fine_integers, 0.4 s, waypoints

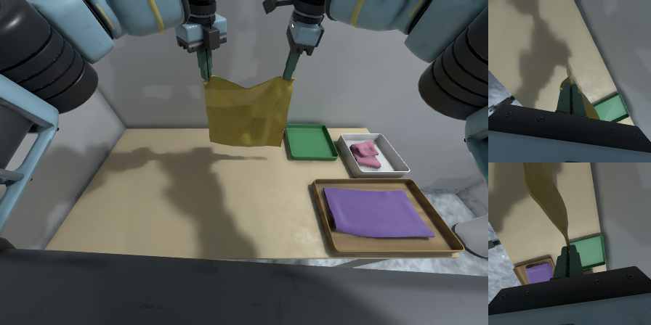R 657 -94 358, 8 11 -99, 100 2 8, 3. L 646 135 358, 9 10 -99, 75 -67 0, 2. Base. Head 3 52. Camera 173 4 561, 62 3 -78, 5 -100 0
65705,-9379,35766,-21776,-22248,-2118,298,64637,13482,35835,-28107,-12585,-1950,243,0,0,0,515,9000

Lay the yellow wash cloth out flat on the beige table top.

67385,-9580,33516,-22031,-22586,-2949,386,66396,13807,33763,-28098,-12600,-2008,296,0,-11,0,516,8992
